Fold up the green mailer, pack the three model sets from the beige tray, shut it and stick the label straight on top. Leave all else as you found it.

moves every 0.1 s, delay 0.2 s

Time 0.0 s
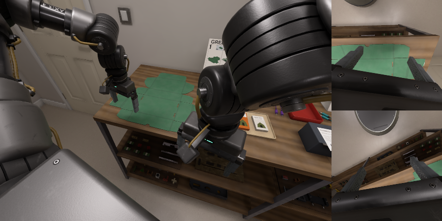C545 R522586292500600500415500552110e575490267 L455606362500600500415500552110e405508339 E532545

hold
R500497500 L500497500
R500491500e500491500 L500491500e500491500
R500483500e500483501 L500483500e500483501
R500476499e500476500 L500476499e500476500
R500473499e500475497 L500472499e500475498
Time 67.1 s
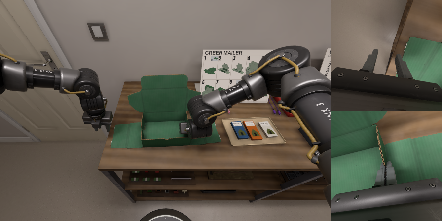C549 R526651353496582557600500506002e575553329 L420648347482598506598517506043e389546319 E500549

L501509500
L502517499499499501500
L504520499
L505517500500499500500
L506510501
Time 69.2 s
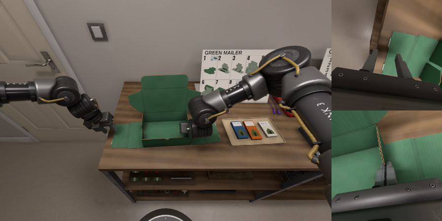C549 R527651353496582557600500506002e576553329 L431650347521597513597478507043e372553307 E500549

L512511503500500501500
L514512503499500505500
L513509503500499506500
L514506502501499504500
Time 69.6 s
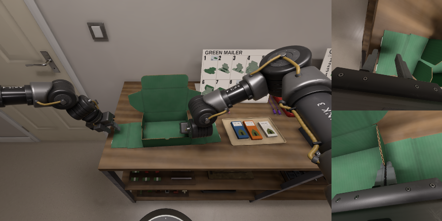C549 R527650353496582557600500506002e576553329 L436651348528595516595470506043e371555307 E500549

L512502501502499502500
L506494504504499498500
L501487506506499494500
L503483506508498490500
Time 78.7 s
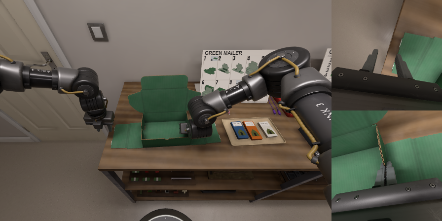C549 R527651352496582557600501506002e575554329 L423648346484599507599515506043e388546318 E500549

L503514501
L505509501
L507503502
L510503502
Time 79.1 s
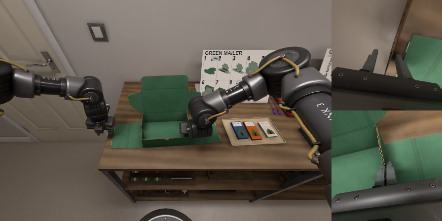C549 R527651352496582557600501506002e576554329 L421656346482598506598517506043e390552319 E500549

L511504502e509501505
L512504502e509500505
L511504502
R500504502 L510503502500500498500
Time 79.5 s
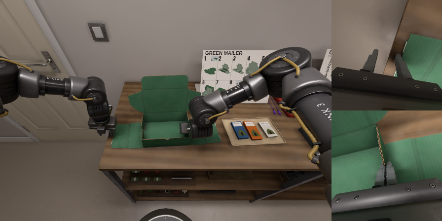C549 R527651353496582557600500506002e576554329 L423656346481598506598518506041e393552321 E500549

L507502502500500497500
L507501502500500494500
L507499502500500492500
L507497501501500488500
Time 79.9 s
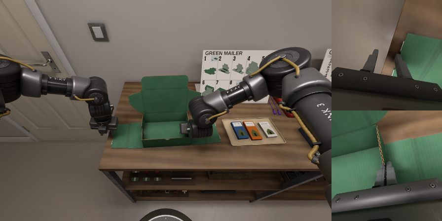C549 R527651353496582557600500506002e577554329 L425656346482598506598517506042e394552321 E500549

L507494501501500483500
L509492501501500480500
L510490501501501479500
L512489501501501481500
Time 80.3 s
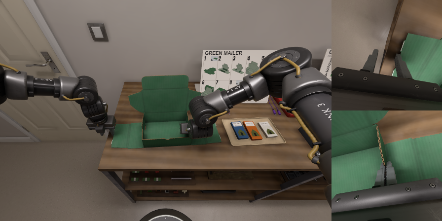C549 R527651352496582557600500507002e577554329 L425655346496600507600503507042e384552316 E500549

L513490501501500484500
L511494501501500489500
hold
hold
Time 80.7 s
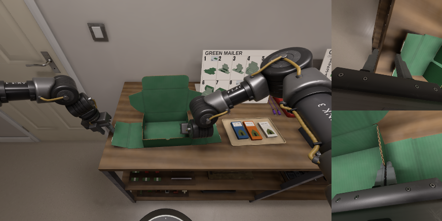C549 R527651353496582557600500507002e577554329 L428651346520598508598479506042e372553307 E500549

hold
L510499501500500493500
L514496501501500487500
L517495501501501483500
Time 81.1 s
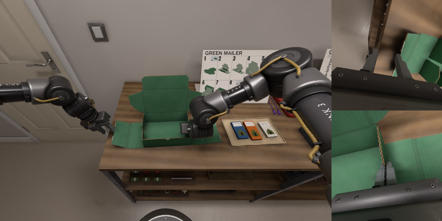C549 R527651353496582557600500507002e577554329 L429650346524597509597475506042e370553305 E500549

L517496501501501483500
L516497502501500485500
L515498502501500488500
L509498501500500492500
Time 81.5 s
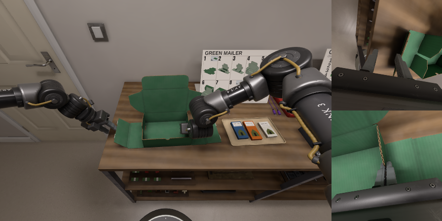C549 R527651352496582557600500507002e577554329 L434648346543590509590456505043e365557300 E500549

hold
L501500501
hold
hold
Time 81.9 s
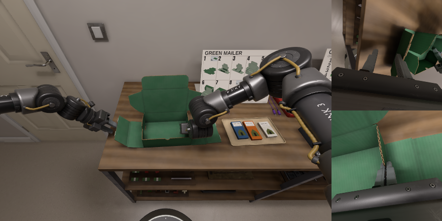C549 R527651352496582557600500507002e576554329 L438647347554584510584446505043e363560298 E500549

hold
L504499502501499500500e502496503
L509497504502499501500e503496503
L510499508504498503500e506497507
L509503511505497507500e510498511
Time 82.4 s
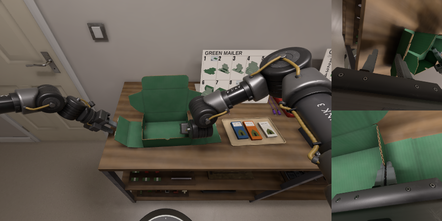C549 R527651353496582557600500507002e577554329 L438647347554584511584445506043e363560298 E500549

L508507510506496511500
L510507508508496514500
L511501505509496510500
L512493504509495502500
